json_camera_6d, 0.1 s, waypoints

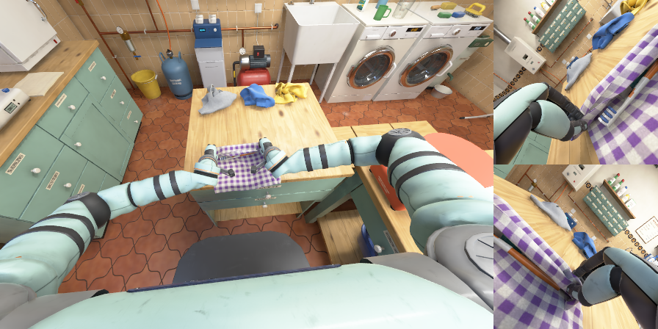R 64 -62 707, -7 18 98, -14 -98 17, 0, tips 11 39 102, 17 46 105, 3 48 105. L -135 -34 688, -6 19 98, 14 97 -18, 0, tips 13 -36 103, 15 -48 105, 4 -46 104. Base. Head -6 54. Camera 1423, 1 -53 -85
{"right": {"position": [0.064, -0.062, 0.707], "rotation": [-0.988, 0.126, -0.092, -0.140, -0.976, 0.169], "gripper": 0.000, "thumb": [0.011, 0.039, 0.102], "index": [0.017, 0.046, 0.105], "middle": [0.003, 0.048, 0.105]}, "left": {"position": [-0.135, -0.034, 0.688], "rotation": [0.988, -0.128, 0.085, 0.141, 0.974, -0.175], "gripper": 0.000, "thumb": [0.013, -0.036, 0.103], "index": [0.015, -0.048, 0.105], "middle": [0.004, -0.046, 0.104]}, "base": [0.000, 0.000, 0.000], "head": [-0.100, 0.949]}

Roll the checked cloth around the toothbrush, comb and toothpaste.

{"right": {"position": [0.065, -0.054, 0.708], "rotation": [-0.988, 0.129, -0.088, -0.143, -0.972, 0.184], "gripper": 0.000, "thumb": [0.015, 0.052, 0.095], "index": [0.017, 0.033, 0.099], "middle": [0.004, 0.039, 0.101]}, "left": {"position": [-0.134, -0.025, 0.690], "rotation": [0.988, -0.128, 0.085, 0.141, 0.974, -0.176], "gripper": 0.000, "thumb": [0.016, -0.054, 0.095], "index": [0.016, -0.034, 0.099], "middle": [0.004, -0.041, 0.101]}, "base": [0.000, 0.000, 0.000], "head": [-0.098, 0.944]}
